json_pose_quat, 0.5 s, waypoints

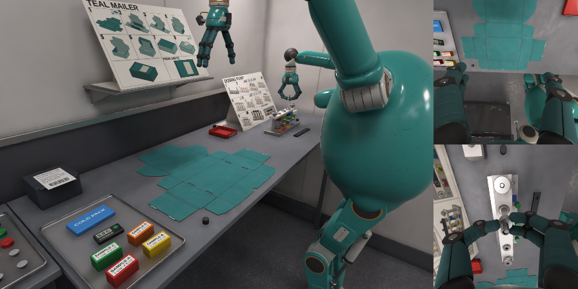R 437 -304 151, -7 -2 -100, -100 -1 7, 12, tips 0 -17 129, 12 13 131, -12 11 131. L 395 378 398, 1 1 -100, 0 -100 -1, 126, tips 0 75 145, 12 -74 147, -12 -74 147. Base. Camera -129 1036 461, 58 -72 -38, -78 -63 0
{"right": {"position": [0.437, -0.304, 0.151], "rotation": [0.031, 0.710, -0.704, -0.017], "gripper": 0.012, "thumb": [0.000, -0.017, 0.129], "index": [0.012, 0.013, 0.131], "middle": [-0.012, 0.011, 0.131]}, "left": {"position": [0.395, 0.378, 0.398], "rotation": [0.003, -1.000, 0.000, -0.003], "gripper": 0.126, "thumb": [0.000, 0.075, 0.145], "index": [0.012, -0.074, 0.147], "middle": [-0.012, -0.074, 0.147]}, "base": [0.000, 0.000, 0.000]}

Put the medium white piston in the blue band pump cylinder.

{"right": {"position": [0.437, -0.304, 0.114], "rotation": [0.030, 0.710, -0.704, -0.016], "gripper": 0.000, "thumb": [0.000, -0.010, 0.127], "index": [0.012, 0.005, 0.127], "middle": [-0.012, 0.005, 0.127]}}
